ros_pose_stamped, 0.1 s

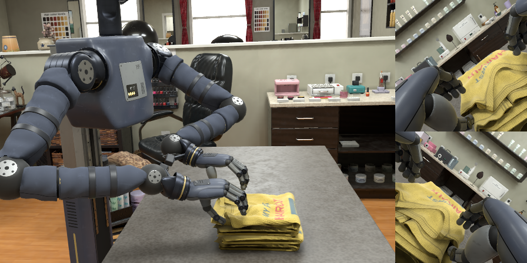R 494 -184 100, 43 29 -86, 74 43 51, 40, tips 15 19 124, 21 74 126, 4 75 125, -12 75 121, -28 77 109. L 451 -35 105, 52 2 -86, -85 -10 -52, 40, tips 15 -19 124, 21 -74 125, 4 -74 125, -12 -75 122, -28 -77 109. Base. Camera 834 -1110 543, -40 89 -23, 91 41 -4
right_pose: {position: {x: 0.4936, y: -0.1838, z: 0.0998}, orientation: {x: 0.479, y: 0.836, z: 0.240, w: 0.118}}
right_gripper: {position: 0.0401}
right_thumb: {thumb_x: 0.0154, thumb_y: 0.0193, thumb_z: 0.1244}
right_index: {index_x: 0.0209, index_y: 0.0741, index_z: 0.1255}
right_middle: {middle_x: 0.0038, middle_y: 0.0748, middle_z: 0.1254}
right_ring: {ring_x: -0.0121, ring_y: 0.0747, ring_z: 0.1215}
right_little: {little_x: -0.0276, little_y: 0.0767, little_z: 0.1092}
left_pose: {position: {x: 0.4512, y: -0.0353, z: 0.1046}, orientation: {x: -0.716, y: 0.645, z: -0.191, w: 0.187}}
left_gripper: {position: 0.0399}
left_thumb: {thumb_x: 0.0151, thumb_y: -0.0192, thumb_z: 0.1242}
left_index: {index_x: 0.0210, index_y: -0.0743, index_z: 0.1253}
left_middle: {middle_x: 0.0037, middle_y: -0.0740, middle_z: 0.1251}
left_ring: {ring_x: -0.0123, ring_y: -0.0754, ring_z: 0.1219}
left_little: {little_x: -0.0276, little_y: -0.0772, little_z: 0.1091}
base: {forward: 0.0000, left: 0.0000, turn_left: 0.000}

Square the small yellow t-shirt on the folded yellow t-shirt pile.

right_pose: {position: {x: 0.4962, y: -0.1819, z: 0.0986}, orientation: {x: 0.479, y: 0.836, z: 0.240, w: 0.118}}
right_gripper: {position: 0.0399}
right_thumb: {thumb_x: 0.0154, thumb_y: 0.0195, thumb_z: 0.1244}
right_index: {index_x: 0.0209, index_y: 0.0736, index_z: 0.1255}
right_middle: {middle_x: 0.0037, middle_y: 0.0750, middle_z: 0.1254}
right_ring: {ring_x: -0.0121, ring_y: 0.0746, ring_z: 0.1214}
right_little: {little_x: -0.0275, little_y: 0.0766, little_z: 0.1092}
left_pose: {position: {x: 0.4560, y: -0.0337, z: 0.1035}, orientation: {x: -0.716, y: 0.645, z: -0.192, w: 0.187}}
left_gripper: {position: 0.0400}
left_thumb: {thumb_x: 0.0152, thumb_y: -0.0189, thumb_z: 0.1242}
left_index: {index_x: 0.0210, index_y: -0.0743, index_z: 0.1252}
left_middle: {middle_x: 0.0037, middle_y: -0.0742, middle_z: 0.1251}
left_ring: {ring_x: -0.0123, ring_y: -0.0744, ring_z: 0.1218}
left_little: {little_x: -0.0275, little_y: -0.0776, little_z: 0.1090}
